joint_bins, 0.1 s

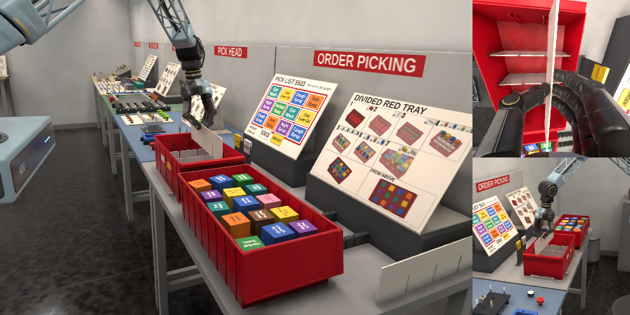R joints -38 47 15 84 -24 48 56, 620 566 209, 14 -2 -99, 98 14 14, 0, tips 0 -12 175, 30 8 178, 0 8 178, -30 8 178. Torso joints 628. Base. Camera 380 -726 508, 27 91 -31, 96 -28 2

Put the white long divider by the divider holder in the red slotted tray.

128 129 128 128 128 127 128 0 128 128 128 128 128 128 128 128 128 128 128 128 128 128 128 128
